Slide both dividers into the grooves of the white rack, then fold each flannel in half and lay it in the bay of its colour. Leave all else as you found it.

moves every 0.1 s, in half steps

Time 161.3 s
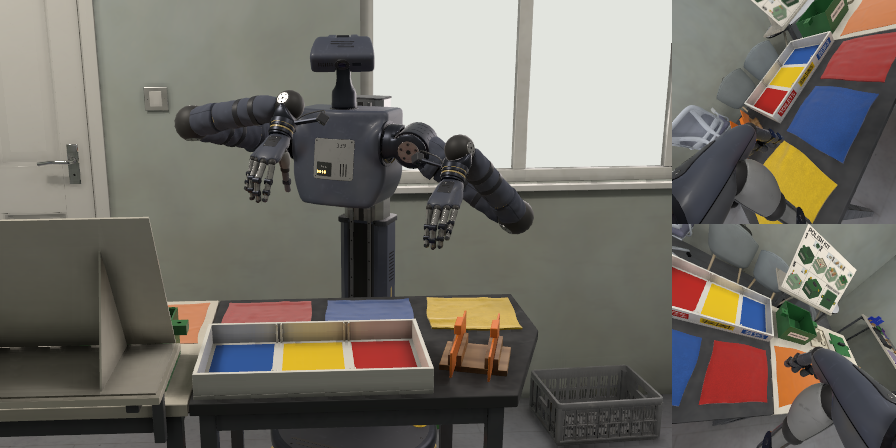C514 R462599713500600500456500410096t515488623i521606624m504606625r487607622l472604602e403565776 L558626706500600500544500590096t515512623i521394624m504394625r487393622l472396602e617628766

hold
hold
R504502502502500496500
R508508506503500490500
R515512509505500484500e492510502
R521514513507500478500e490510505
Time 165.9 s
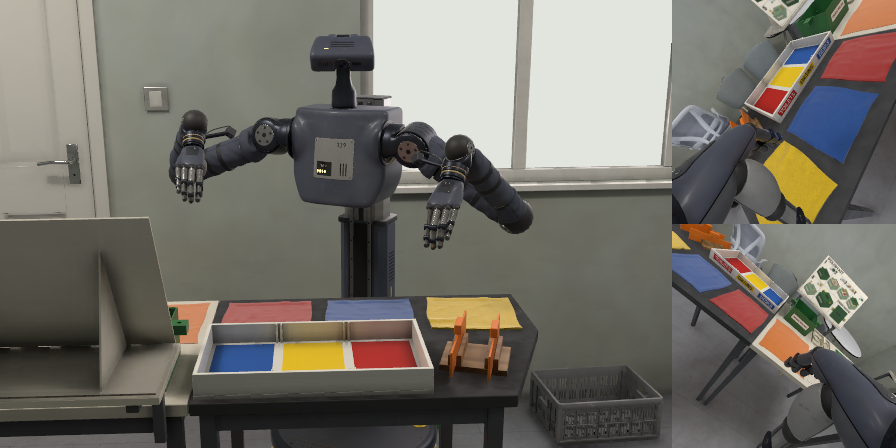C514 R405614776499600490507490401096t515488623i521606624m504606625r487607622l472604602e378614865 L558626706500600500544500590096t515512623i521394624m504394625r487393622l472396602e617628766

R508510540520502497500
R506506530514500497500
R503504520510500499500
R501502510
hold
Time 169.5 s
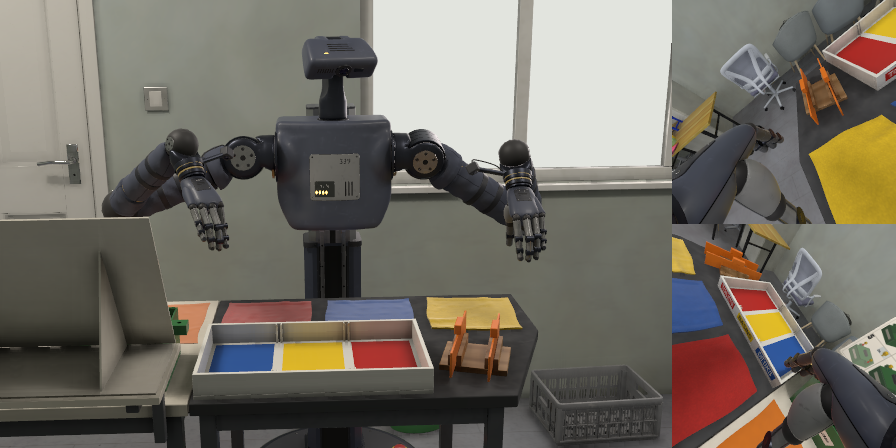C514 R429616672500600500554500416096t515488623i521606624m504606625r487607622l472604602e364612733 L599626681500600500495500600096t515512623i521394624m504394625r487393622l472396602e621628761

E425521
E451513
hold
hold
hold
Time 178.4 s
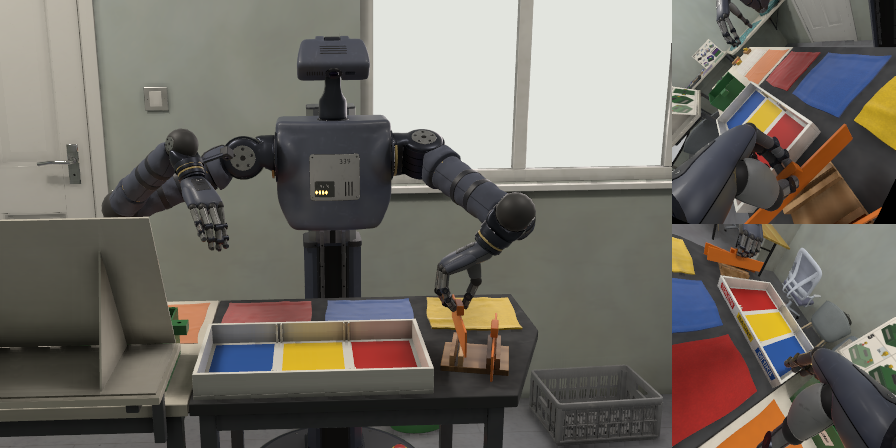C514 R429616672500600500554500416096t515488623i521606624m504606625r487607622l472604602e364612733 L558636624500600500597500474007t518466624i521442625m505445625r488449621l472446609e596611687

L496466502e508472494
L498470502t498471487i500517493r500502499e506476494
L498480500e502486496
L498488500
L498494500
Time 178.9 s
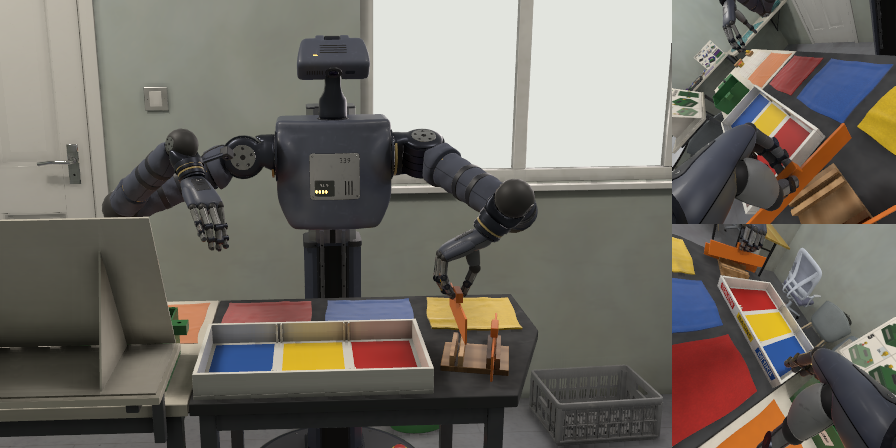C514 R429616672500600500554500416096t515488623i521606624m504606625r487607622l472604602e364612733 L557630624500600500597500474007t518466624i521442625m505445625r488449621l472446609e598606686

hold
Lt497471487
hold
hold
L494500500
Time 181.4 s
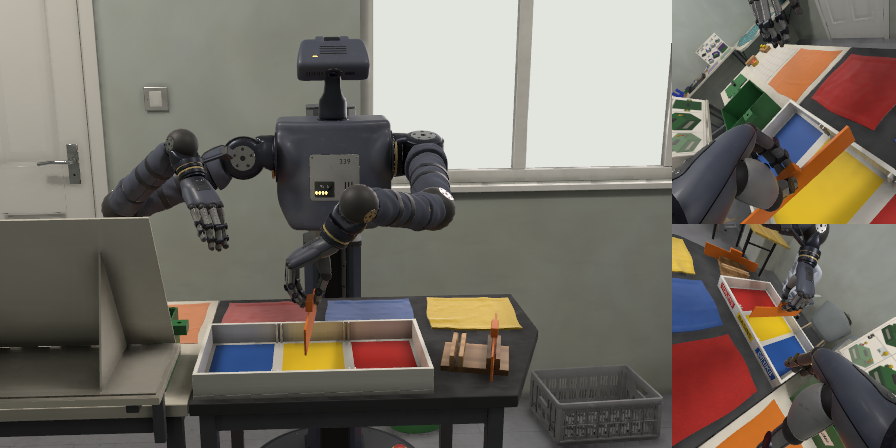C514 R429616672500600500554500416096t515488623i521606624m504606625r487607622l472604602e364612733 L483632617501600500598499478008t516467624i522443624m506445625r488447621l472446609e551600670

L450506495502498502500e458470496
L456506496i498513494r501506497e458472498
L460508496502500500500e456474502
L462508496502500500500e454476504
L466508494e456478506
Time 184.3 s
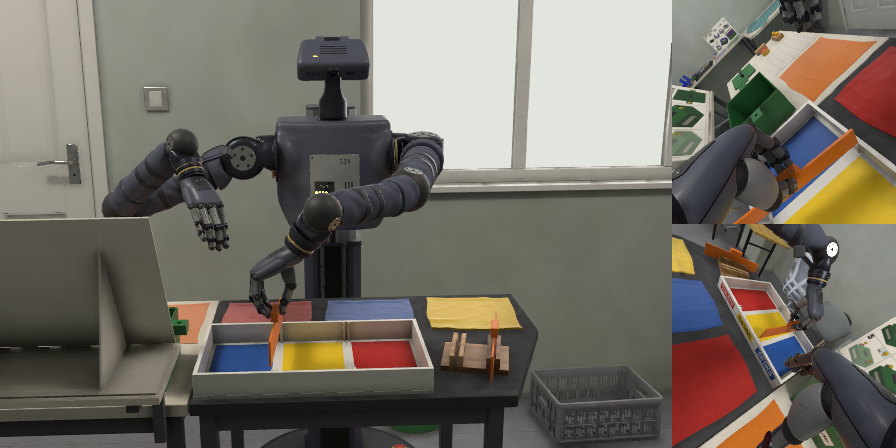C514 R429616672500600500554500416096t515488623i521606624m504606625r487607622l472604602e364612733 L468636614502600500599498489008t515467624i522444624m506445625r488447621l472446609e537589670

L500504500498492498500e512494495
L500502500498494498500
L500500498498496498500
hold
L500498500
hold
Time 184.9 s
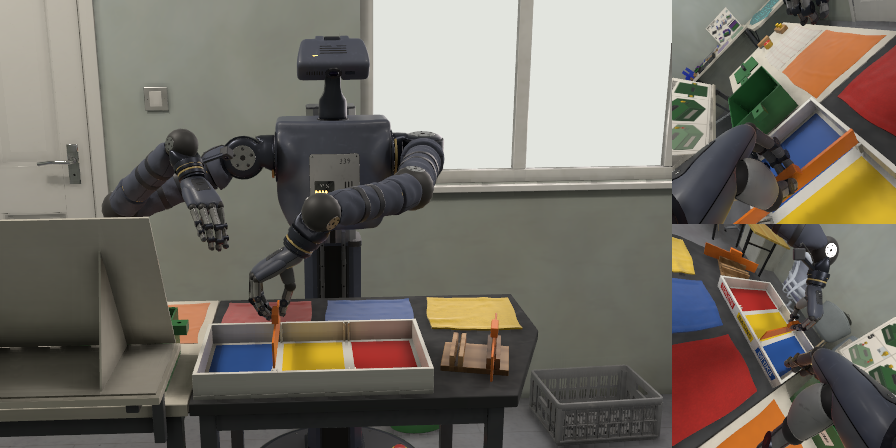C514 R429616672500600500554500416096t515488623i521606624m504606625r487607622l472604602e364612733 L468636614504600500600496493008t515467624i522444624m506445625r488447621l472446609e539589670

hold
L500500500500498500500
L500502500502496500500
L502504500
L500504500
L500504500
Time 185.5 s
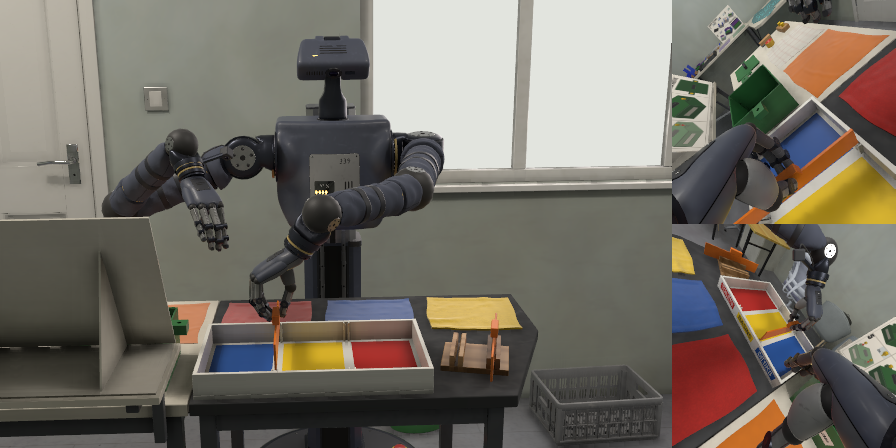C514 R429616672500600500554500416096t515488623i521606624m504606625r487607622l472604602e364612733 L468637614504600501600496494008t515467624i522444624m506445625r488447621l472446609e539589670

L500506502
L500508502
L500510500
L500510500
L500508500
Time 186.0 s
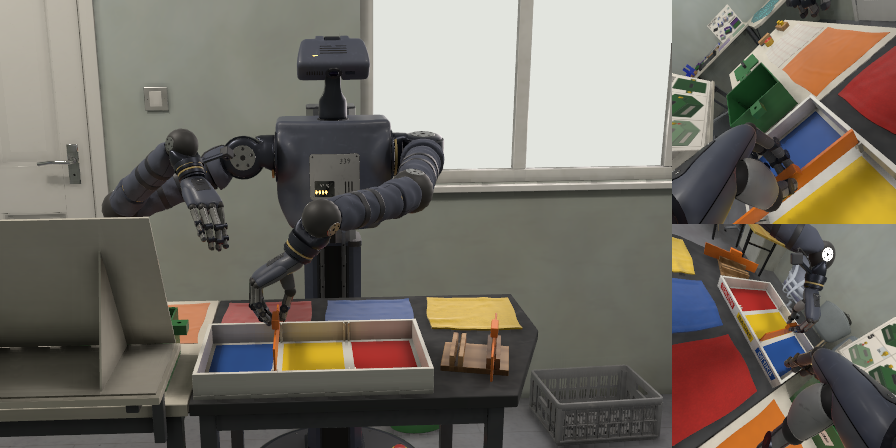C514 R429616672500600500554500416096t515488623i521606624m504606625r487607622l472604602e364612733 L468639614504600501600496494008t515467624i522444624m506445625r488447621l472446609e539590670

L500504500
hold
hold
L500502500
L500506502t498471488i499512495m499513493
L502510502
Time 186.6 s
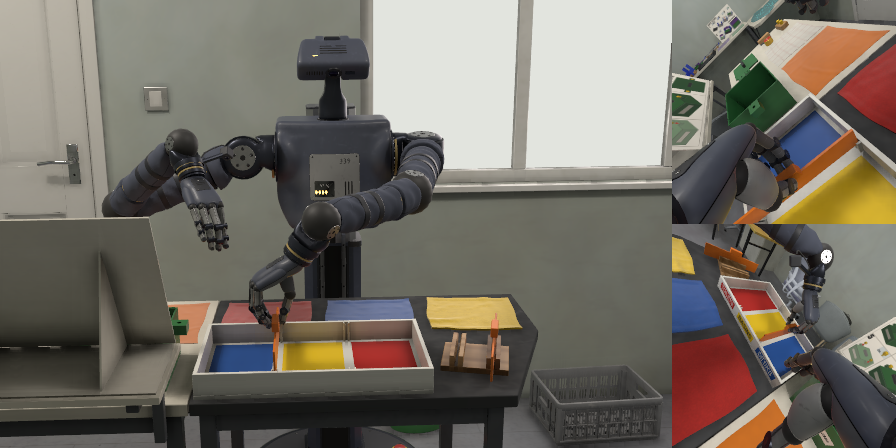C514 R429616672500600500554500416096t515488623i521606624m504606625r487607622l472604602e364612733 L467641614504600501600496494008t515467624i522444624m505445625r488447621l472446609e538591670

L502514500
L502516500m502511494
L500516500
L500516500
L500514500
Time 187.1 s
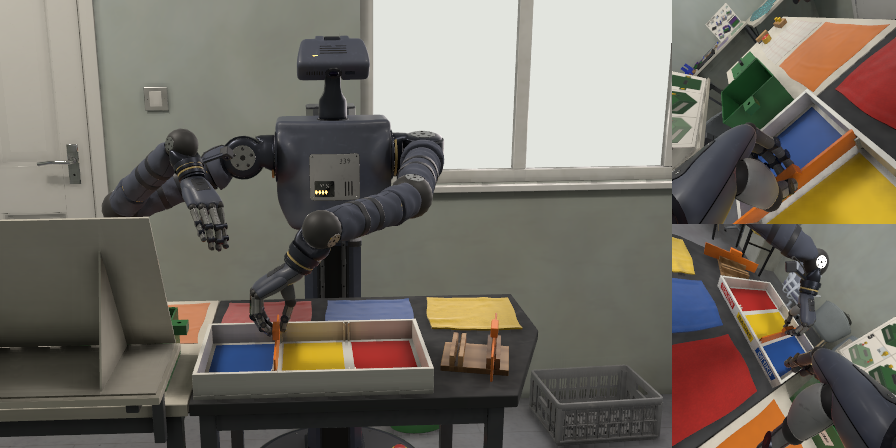C514 R429616672500600500554500416096t515488623i521606624m504606625r487607622l472604602e364612733 L468645614504600501600496494008t515468624i522444624m505445625r488447621l472446609e538593671

L502514500
L502512500
L502510500
L500508500
L502506500
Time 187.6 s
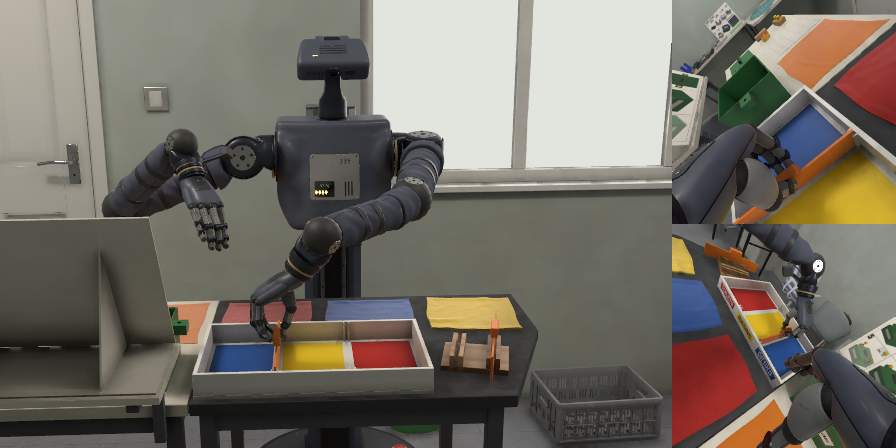C514 R429616672500600500554500416096t515488623i521606624m504606625r487607622l472604602e364612733 L468648614504600500600496494008t515468624i522444624m505445625r488447621l472446609e538595671

L502506500
L502508500
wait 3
L502510500
L502512500
L502514500
hold
hold
L502508500
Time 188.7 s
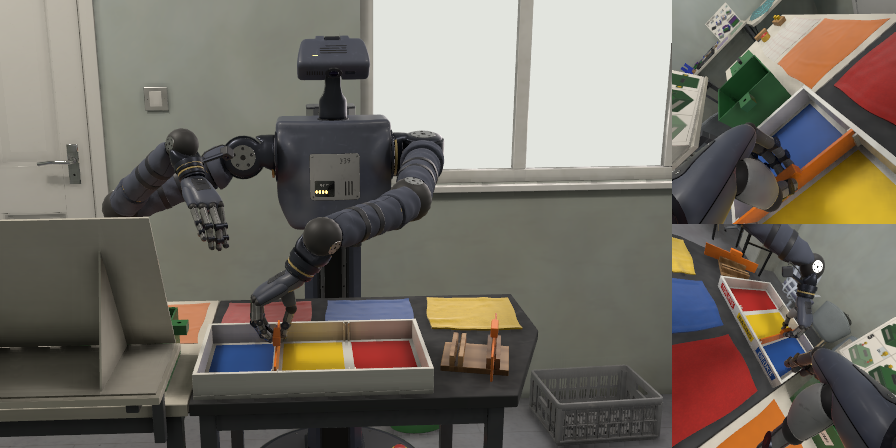C514 R429616673500600500554500416096t515488623i521606624m504606625r487607622l472604602e364612733 L468648614504600500600496494008t515468624i522444624m505446625r488447621l472446609e538595671

L502502500
L502500500
L502496500
hold
hold
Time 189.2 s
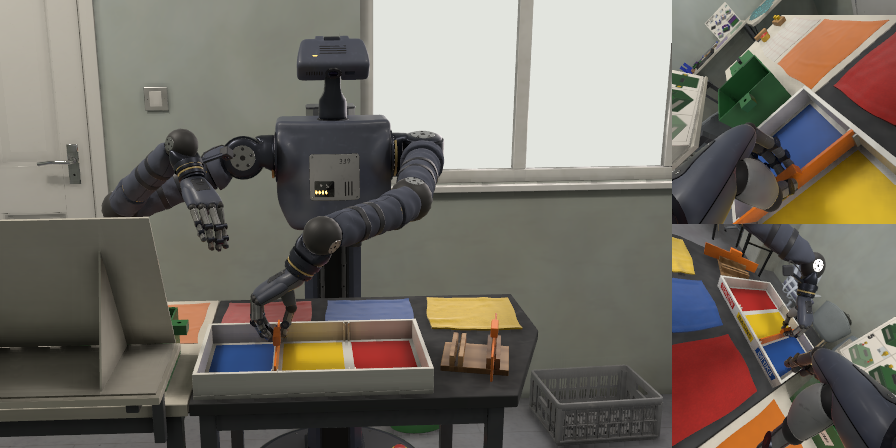C514 R429616672500600500554500416096t515488623i521606624m504606625r487607622l472604602e364612733 L468647614504600501600496494008t515468624i522444624m505445625r488447621l472446609e538595671

Lt499470488i498512495m500512494r501507497
hold
hold
L502502502
L502506502
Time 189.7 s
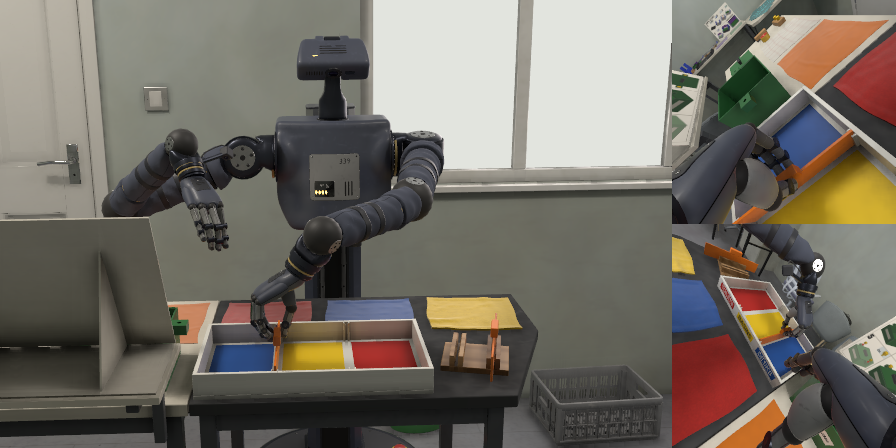C514 R429616672500600500554500416096t515488623i521606624m504606625r487607622l472604602e364612733 L468648614504600500600496494008t515468624i521444624m503445625r488447621l472446609e539595671

hold
L500504500500500500500t499477492i499509497m501509496r500505498
Lt500492498i500503499m500503499r500502499
Lt500501500i500499500m500499500r500499500l500499500
Lt500502500i500498500m500498500r500497500l500497500
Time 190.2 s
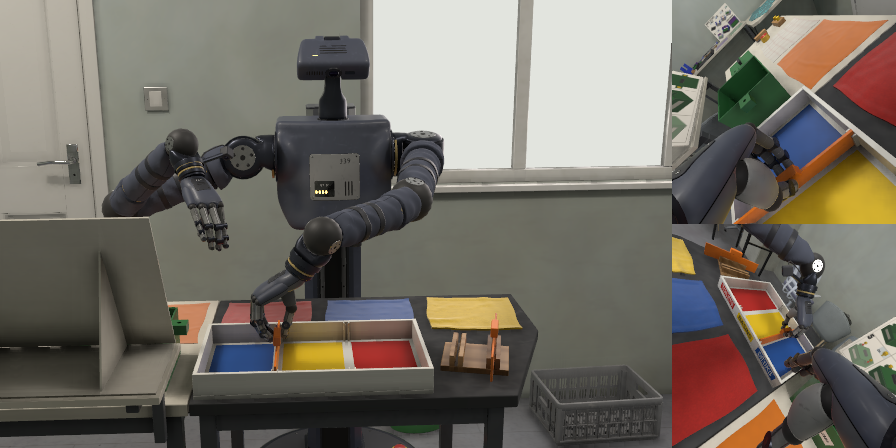C514 R429616672500600500554500416096t515488623i521606624m504606625r487607622l472604602e364612733 L468648614504600500600496494011t515470625i521443624m503445625r488446621l472445609e538595671

Lt500503500i500496500m500496500r500496500l500496500
Lt500503500i500496500m500496500r500496500l500495500
Lt500503500i500492501m500491500r500491500l500493500
Lt500501500i500495501r500491500l500492500
Ll500492500
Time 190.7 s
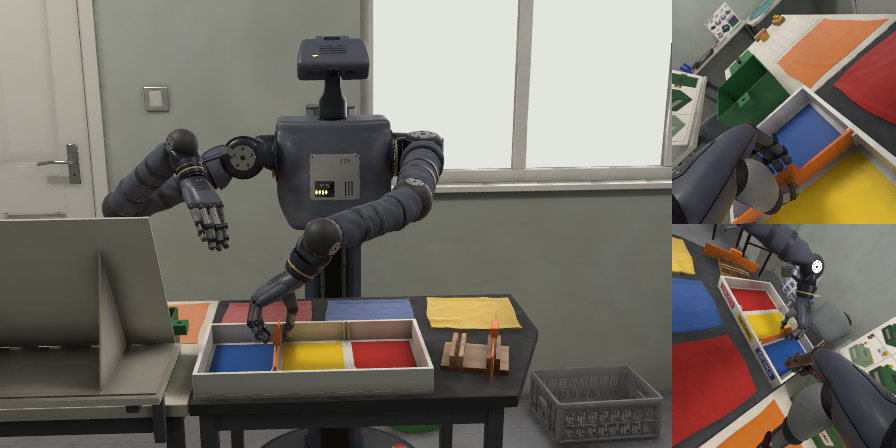C514 R429616672500600500554500416096t515488623i521606624m504606625r487607622l472604602e364612733 L468648614504600501600496494023t515473625i521435625m503435625r488436621l472436609e538595671

Lt500499500m501499500
Lt500502500i500496500m501497500r500496500l501494500
Lt500506500i500493500m500493500r500493500l501492500
hold
Lm500496500
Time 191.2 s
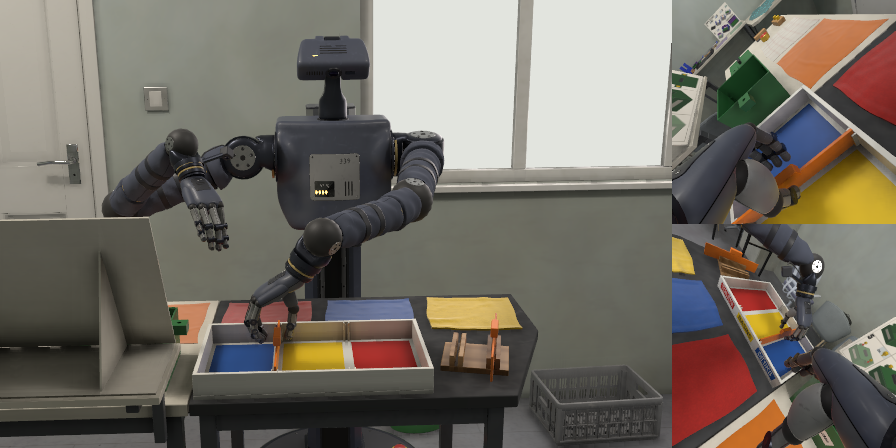C514 R429616672500600500554500416096t515488623i521606624m504606625r487607622l472604602e364612733 L468648614504600500600496494034t515478625i521429625m504428625r488428621l473426609e538595671

hold
hold
Lt500503500i500497500m500497500r500497500l500497500
hold
Li500497500r500497500
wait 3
L502494500
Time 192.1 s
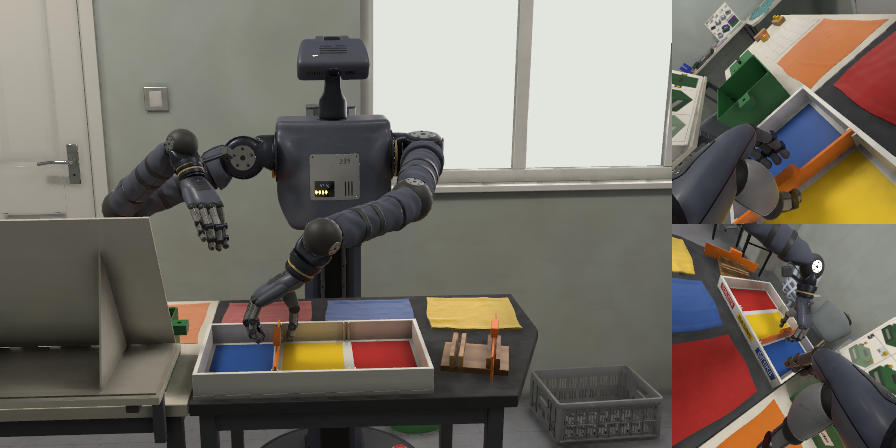C514 R429616672500600500554500416096t515488623i521606624m504606625r487607622l472604602e364612733 L468648614504600500600496494041t515481625i521425625m504425625r488424621l473422609e538595671

L502486500t500501500i500499500m500499500r500499500l500499500
L502476502
L504468502m500499500
L514464503500500502500t500501500e526480493
L528462503500502504500
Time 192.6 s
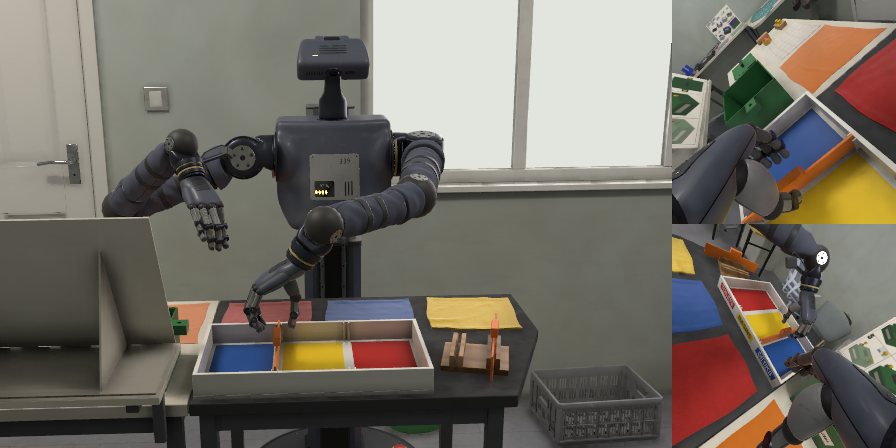C514 R429616672500600500554500416096t515488623i521606624m504606625r487607622l472604602e364612733 L469642615503600500600497494043t515482625i521424625m504424625r488423621l473421609e542592670

L556466509500504504500
L579472512500506506500
L592482509
L594492505502506502500e582500508
L592496503502506500500e572498510
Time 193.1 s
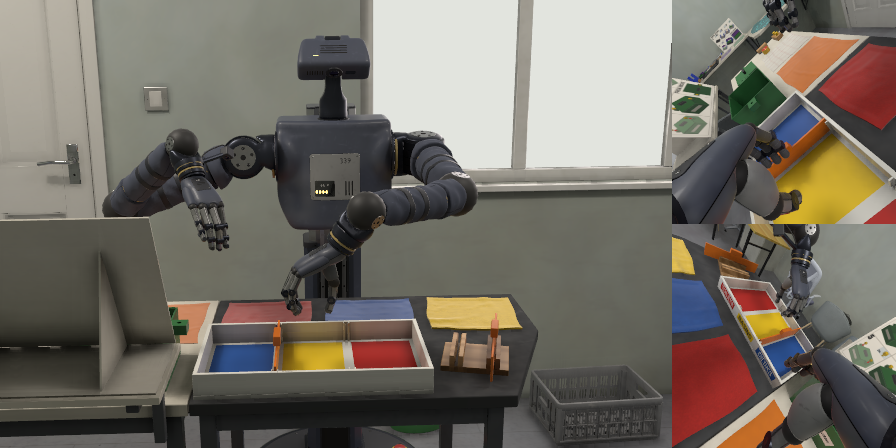C514 R430616672500600500554500416096t515488623i521606624m504606625r487607622l472604602e364613733 L489635617500600499599500490043t515482625i521424625m504424625r488423621l473421609e564592670

L590496503502506500500e567502513
L594496503502506500500e565502517
L596496503500506500500e563502519
L596498505500506500500e559502521
L596500505502506500500e553502521
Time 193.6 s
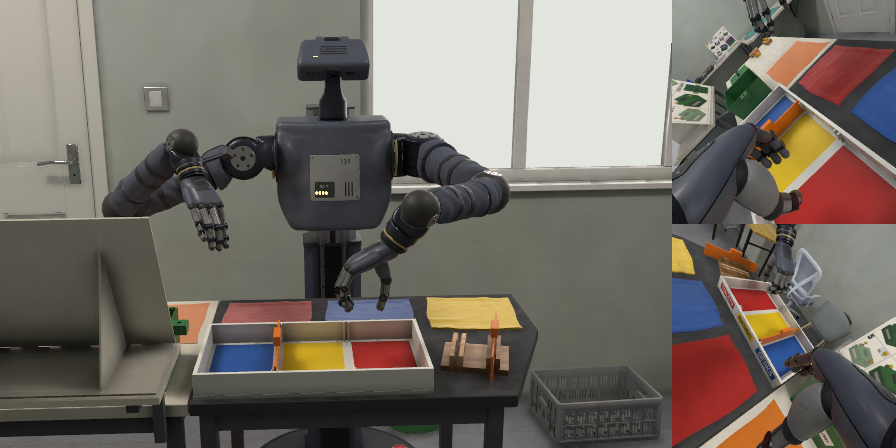C514 R430616672500600500554500416096t515488623i521606624m504606625r487607622l472604602e364612733 L514634617499600500599501484043t515482625i521424625m504424625r488423621l473421609e582592675

L594500501502506500500e547498520
L594500499500506498500
L592498499500506498500
L592498503500506500500
L594500505500506500500
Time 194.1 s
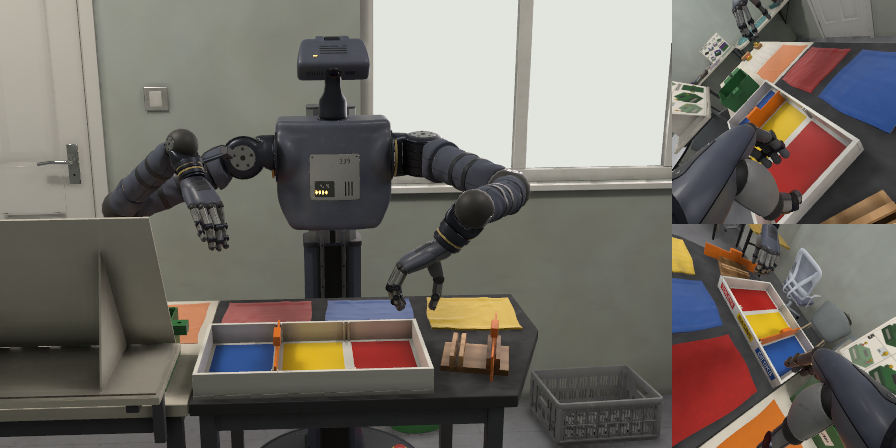C514 R429616672500600500554500416096t515488623i521606624m504606625r487607622l472604602e364612733 L540634618499600500598501479043t515482625i521424625m504424625r488423621l473421609e594592680

L596500505502506500500
L592500505502506500500e527490517
L586500506500504498500
L576502504500504498500
L564506503
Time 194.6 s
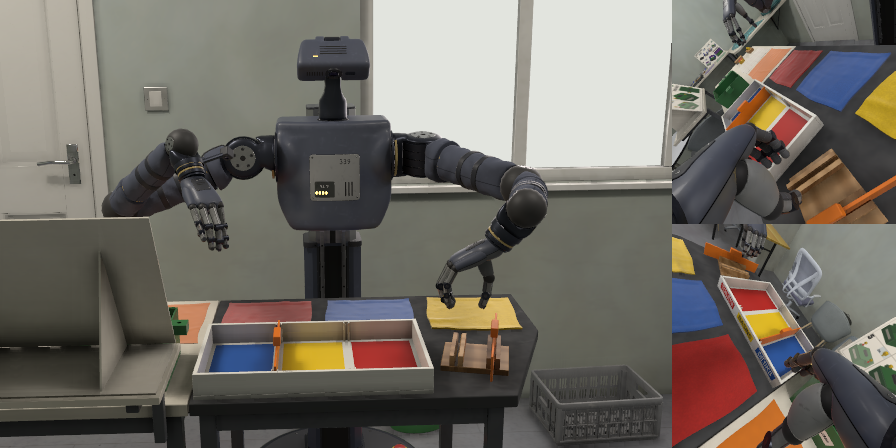C514 R429616672500600500554500416096t515488623i521606624m504606625r487607622l472604602e364612733 L564634619499600500597501474043t515482625i521424625m504424625r488423621l473421609e601591685

L554516503
L546522500
L538522500
L528518501
L518512501
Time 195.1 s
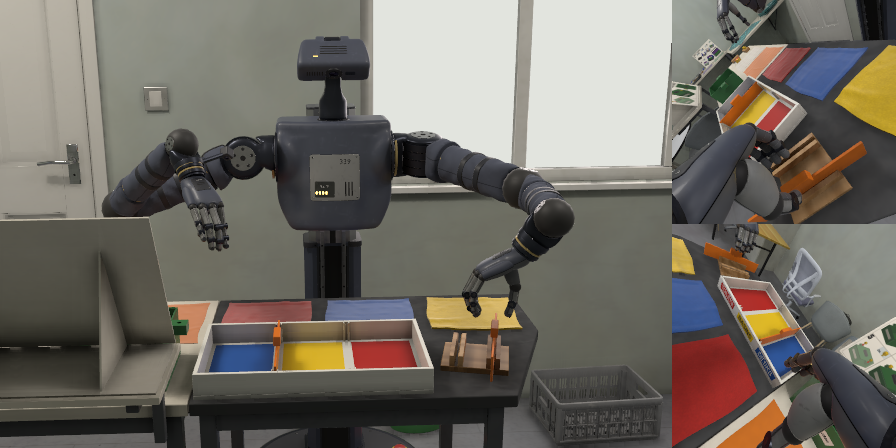C514 R429616672500600500554500416096t515488623i521606624m504606625r487607622l472604602e364612733 L575639619499600500596501474043t515482625i521424625m504424625r488423621l473421609e603593686

L512506501
hold
hold
hold
L498508500500502500500t500499500i500502500m500501500r500501500l500501500
L498516500500504500500t500497500i500504500m500504500r500504500l500503500
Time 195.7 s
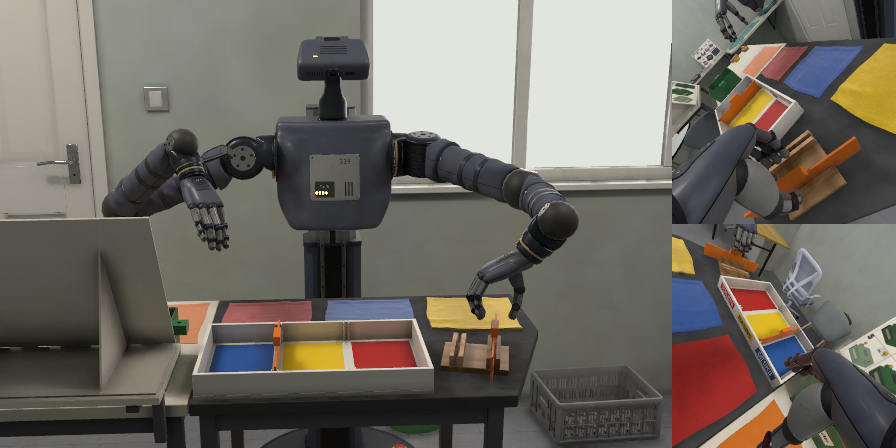C514 R429616672500600500554500416096t515488623i521606624m504606625r487607622l472604602e364612733 L577641619500600500596501473043t515482625i521424625m504424625r488423621l473422609e603593686

L498522500500506500500t501492499i500503500m500502500
L498522502500506498500t500496500i500502500m500503500r500502500l500504500
L498520502500506498500t501494499i500503500r500502500
L500516502498506500500t501489498i500507499m500504499
L500508500t500498500i500501500m500501500
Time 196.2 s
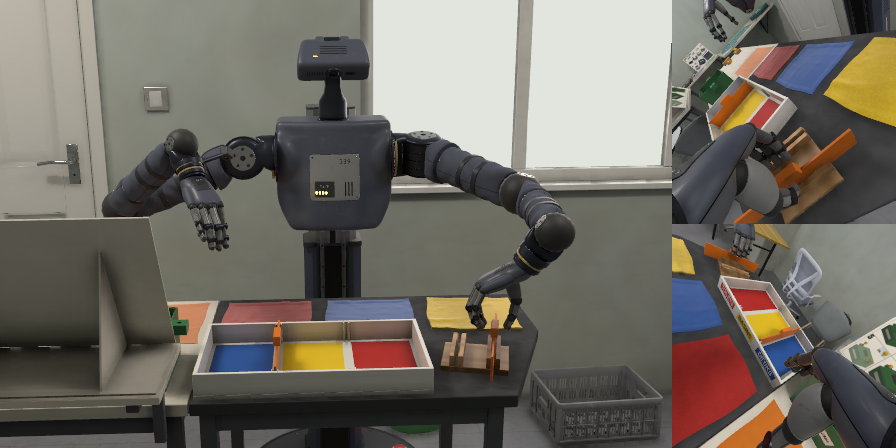C514 R429616672500600500554500416096t515488623i521606624m504606625r487607622l472604602e364612733 L576646620500600500595500468030t516474624i521430625m504428625r488428621l473426609e601596685

L500502500500500500500t499504501
hold
Lt499500500i500503500m500504500r500503500l500505500
Lt500495499i500502500m500501500r500505500
Lt501484496i500507499m500504499
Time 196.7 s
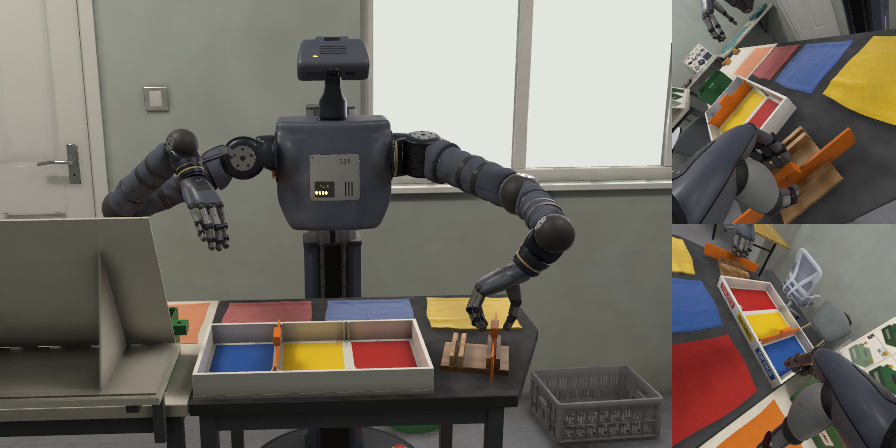C514 R429616672500600500554500416096t515488623i521606624m504606625r487607622l472604602e364612733 L576646620500600500595500468028t515474624i521431625m504431625r488431621l472430609e601596685

Lt500499500i500500501m500501500
Lt501491498i500505499m500504499
Lt500507502i500500501m500502500
Lt501497500i500504499r500504500l500504500
Lt500503502i500501501m500502501r500502500l500503500
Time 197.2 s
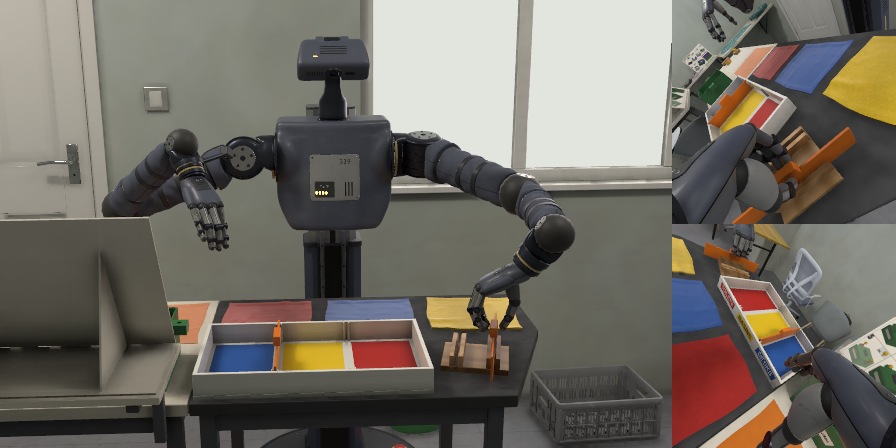C514 R429616672500600500554500416096t515488623i521606624m504606625r487607622l472604602e364612733 L576646620500600500595500468019t515469624i521435625m504434625r488434621l472432609e601596685

Lt500496499i500503499m500501500r500503500l500503500
Lt501485495i500509498m500505499
Lt499497500i500505500m500505500r500504500l500504500
Lt499505502i500498501r500504500l500504500
Lt499507502m500504501r500504500l500504500
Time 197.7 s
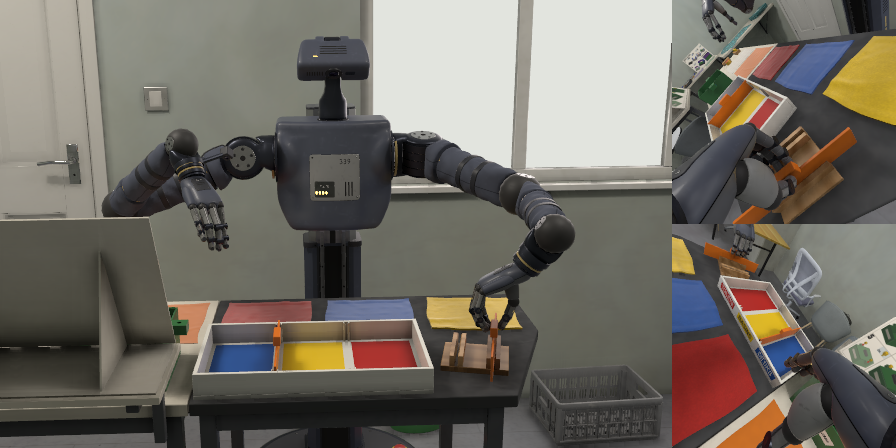C514 R429616672500600500554500416096t515488623i521606624m504606625r487607622l472604602e364612733 L576646620500600500595500468012t515466624i521438626m504439625r488439621l472437609e601596685

Lm500505500r500504500l500504500
Lm500505500r500504500l500504500
Lm500505500r500504500l500504500
Lm500505500r500504500l500504500
Lt501489497i500506498m500502498l500502500
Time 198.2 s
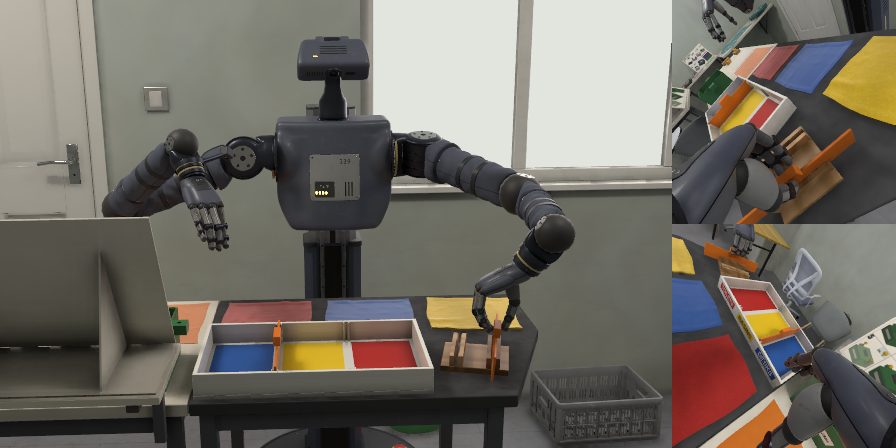C514 R429616672500600500554500416096t515488623i521606624m504606625r487607622l472604602e364612733 L576646620500600500595500468016t515471625i521436626m504445626r488445621l472443609e601596685

L500496500t502476492i499512496m500504497
L498490498t504465485i499517494m501507495
L498480498i499514495m501511494r500505498
L498474500t503471487m501513494r501507497e504482500
L498472502i500515494
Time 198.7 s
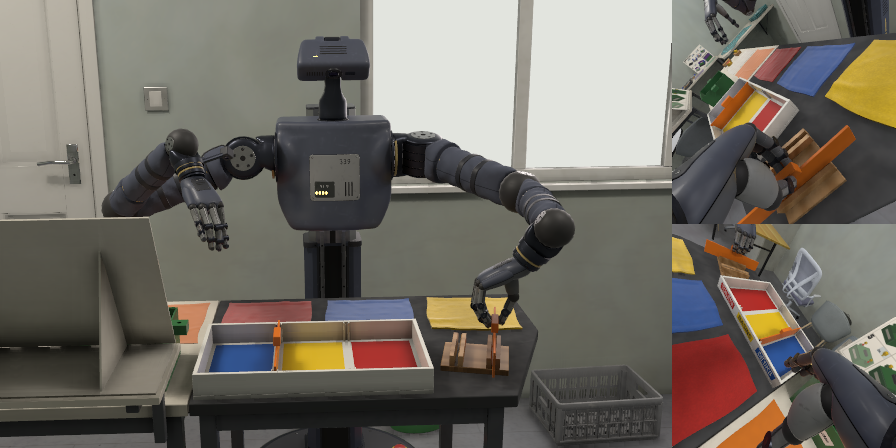C514 R429616672500600500554500416096t515488623i521606624m504606625r487607622l472604602e364612733 L576643619500600500595500468008t515465623i520441624m504443626r487445622l472444609e601594685

L498472500
L498472500
L498472500
L494472500
L486472499
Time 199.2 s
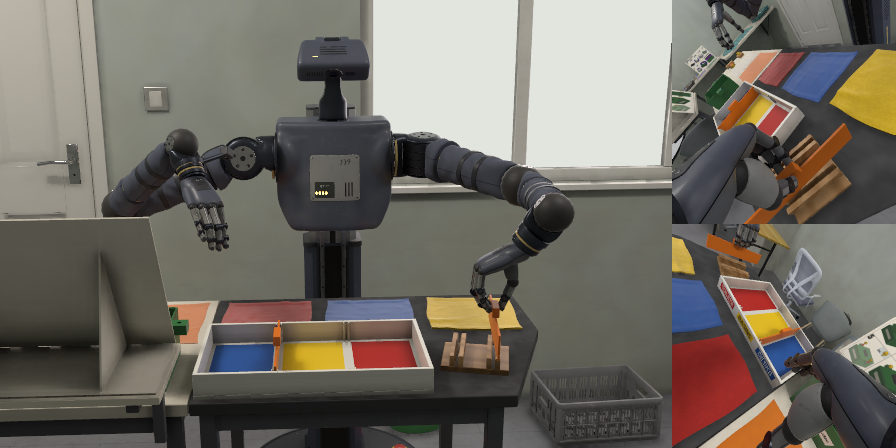C514 R429616672500600500554500416096t515488623i521606624m504606625r487607622l472604602e364612733 L575635619500600500595500468008t517465624i522441624m504444625r488447621l472444609e601591685

L468474500500498500500
L454476498500496500500
L446484497500494500500
L440494497500492500500t500471487r500503499
L434500499500490500500e494500496
